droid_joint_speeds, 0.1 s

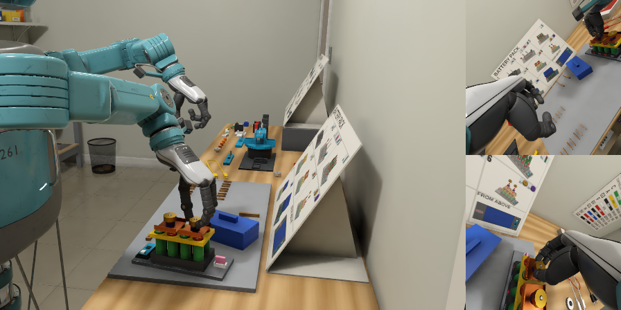R joints 106 14 -103 98 63 -96 119, 531 -67 110, 0 0 -100, 82 -57 0, 15, tips 13 31 124, 24 59 125, 7 63 125. L joints 124 75 -103 133 76 -68 48, 437 267 198, -1 0 -100, -97 25 1, 12, tips 18 -28 107, 18 -66 108, 6 -44 74. Torso joints 281. Camera 700 -760 442, -14 95 -28, 99 15 2

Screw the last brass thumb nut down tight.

[-0.12, -0.32, 0.10, -0.51, 0.24, -0.52, 0.67, 1.00, 0.000, 0.000, 0.000, 0.000, 0.000, 0.000, 0.000, 0.000, 0.000, 0.00, 0.01, 0.00, 0.00, 0.00, 0.00, -0.01, 0.88, 0.000, 0.000, 0.000, 0.000, 0.000, 0.000, 0.000, 0.000, 0.000, 0.000]
